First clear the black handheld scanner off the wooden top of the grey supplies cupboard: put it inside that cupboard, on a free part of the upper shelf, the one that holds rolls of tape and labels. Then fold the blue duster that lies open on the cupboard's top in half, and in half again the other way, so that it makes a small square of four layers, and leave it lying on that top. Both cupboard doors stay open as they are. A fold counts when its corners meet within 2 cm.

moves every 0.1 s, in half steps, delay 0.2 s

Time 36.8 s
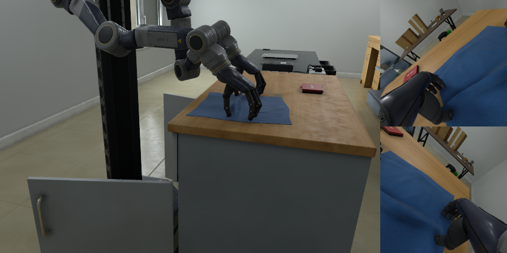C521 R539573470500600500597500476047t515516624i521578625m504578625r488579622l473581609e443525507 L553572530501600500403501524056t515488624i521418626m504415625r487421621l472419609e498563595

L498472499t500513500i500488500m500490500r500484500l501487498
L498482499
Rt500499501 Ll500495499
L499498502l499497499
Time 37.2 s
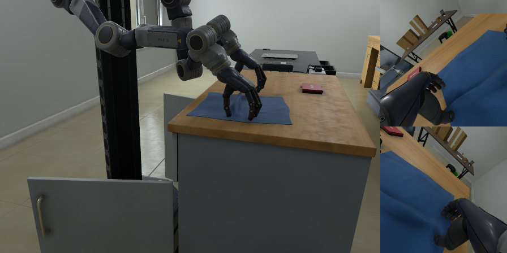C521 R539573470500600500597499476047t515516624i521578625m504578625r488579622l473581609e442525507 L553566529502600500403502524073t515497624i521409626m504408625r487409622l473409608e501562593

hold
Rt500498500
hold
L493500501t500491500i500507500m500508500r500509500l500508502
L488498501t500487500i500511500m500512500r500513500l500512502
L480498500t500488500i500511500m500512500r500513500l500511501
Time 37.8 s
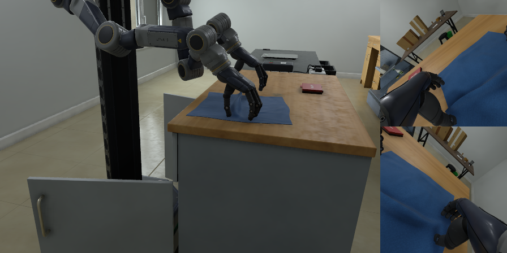C521 R539573470500600500597500476048t515515625i521578625m504579625r488579622l473581609e443525507 L553566530501600500403501524079t515501624i521406626m504406625r487406621l472406607e501562593

L475498497t500499500i501500500m500502500r500504500l500502499
L472498498t500491500i500504500m500502500r500504500l500501499
L472500498t500498500m500504500
L474504499t500496500i500504500
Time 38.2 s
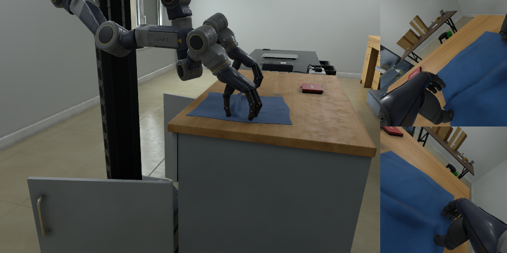C521 R539573470500600500597500476048t515515625i521578625m504579625r488579622l473581609e443525507 L549566529501600500403501524059t515490624i521415626m504416625r487418621l473417609e500563594

L478510499t500497500i500502500m500501500
L485514500t501483498i500508499m500503499
L491520500t500499500i500502500m500501500
L497520501
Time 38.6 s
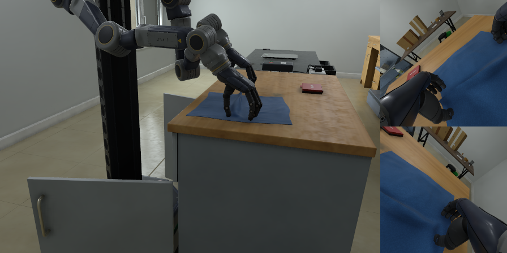C521 R539573470500600500597500476048t515515625i521578625m504579625r488579622l473581609e443525507 L545568529501600500403501524049t515484624i521420626m504420625r487421621l473419609e497563595

Rt501499499 L500516500
L499514502t500504500
Rt501500500 L497510501
L497506501
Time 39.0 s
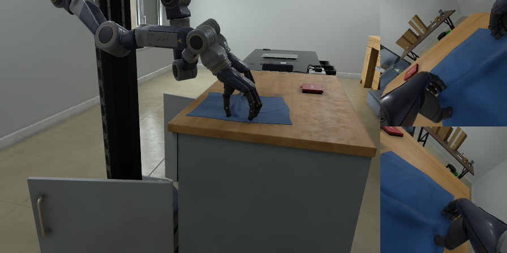C521 R539573470500600500597500476048t515515624i521578625m504579625r488579622l473581609e443525507 L544572529501600500403501524047t515484624i521422626m504421625r487421621l473419609e494564597

hold
hold
hold
L500504500t500510501i500491500m500491500r500492500l500492500
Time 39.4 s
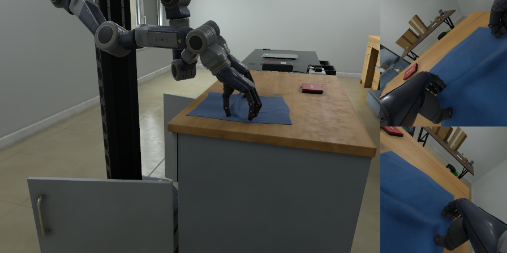C521 R539573470500600500597499476048t516515624i521578625m504579625r488579622l473581609e442525507 L544572529501600500403501524047t515484624i521422626m504422625r487421621l473419609e494564597

Rt499500500 L503504499t500522500i500480499m500480499r500484500l500486498
L504504500t500525499i500477498m500477499r500484500l500487497
L504504500t501522497i500489499m500488499l500492497
L504502500t501513497i500499500m500497500
L504502500t501504499i500504501r500501500l499499500
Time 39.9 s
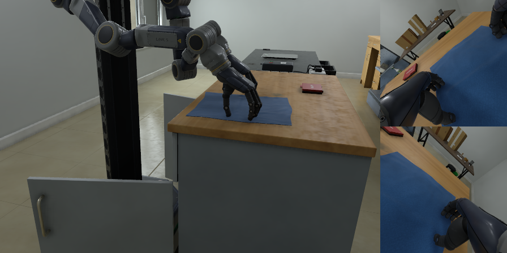C521 R539573470500600500597500476048t515515624i521578625m504579625r488579622l473581609e443525507 L545572529501600500403501523087t515504624i521401625m504402625r487406622l473406607e495563597

Rm500499500 L505502498t500488503i500506502m500503501r500505500l500502501
L505500498t500480504i500508502m500504501
L504500500t500493502i500502500m500501501r500502500l500501500
L504502500t500492501i500502500m500502500r500501500l500501500
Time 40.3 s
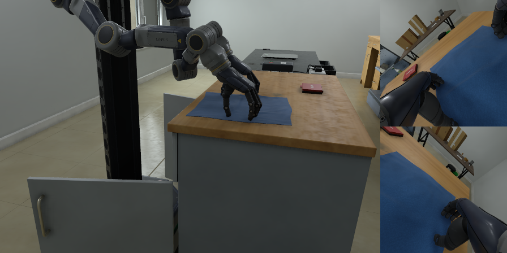C521 R539573470500600500597500476048t515515624i521578625m504578625r488579622l473581609e443525507 L547572528502600500403502524087t515507624i521405626m504404625r487407621l472406607e496563596

L505504498t500489501i500503500m500502500
L505504498t500486501i500505500m500503500
Lt501489501r500502500l499498499
Lt501496500i500501500l499498500
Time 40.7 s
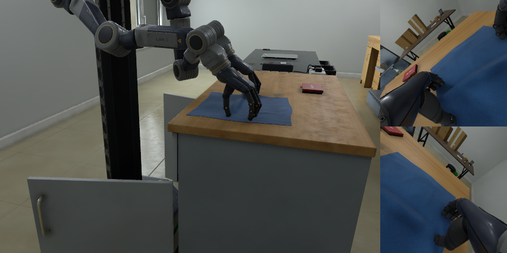C521 R539573470500600500597500476048t515515624i521578625m504578625r488579622l473581609e443525507 L548572528501600500403501524074t514498626i521409626m504407625r487409621l473411609e497563596

Lt501500500m500501500r500503500l499499500
Lt501502499i500498500
Rt499500501 L499504502t501503499r500502500
Lt501503499i500498499l500501500
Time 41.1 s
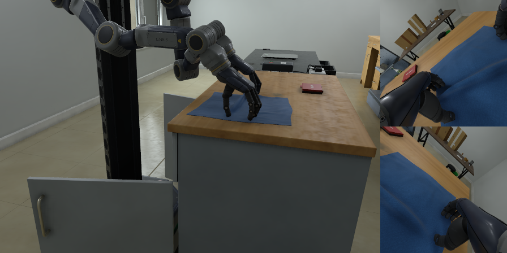C521 R539573470500600500597500476048t515515624i521578625m504578625r488579622l473581609e443525507 L548572528501600500403501524069t514494626i521411626m504408625r487412621l472410609e497563596

Lr500502500l500502500
Li500500499m500501500r500502500l500502500
Li500501500r500503500l500502500
Rt500500499 Lr500502500
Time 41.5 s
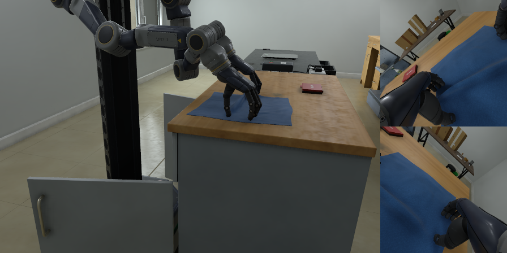C521 R539572470500600500597500476048t515515625i521578625m504578625r488579622l473581609e443524507 L549572528501600500403501524072t515497625i521410625m504409625r487414621l472413609e497563596

L497500501r500499500l500499500
L497496501t500501500i500498500m500499500r500495500l500495499
L497492501t500502500i500497500r500492500l500493498
Rm500501500 L497486501
L503482499m500499500
